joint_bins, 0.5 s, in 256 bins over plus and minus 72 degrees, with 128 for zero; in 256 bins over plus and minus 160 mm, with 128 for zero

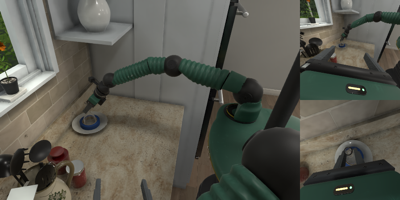R joints 23 77 31 45 131 -30 23, 801 -350 114, 58 -12 -80, -20 -98 0, 30. L joints 43 40 7 108 64 87 19, 476 210 308, 30 -93 -21, -94 -25 -21, 110. Torso joints 805. Base. Camera 382 528 805, 7 -82 -56, -99 -11 3

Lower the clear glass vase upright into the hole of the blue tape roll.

130 120 125 140 127 132 134 108 128 128 128 128 128 128 128 255 128 128 128 128
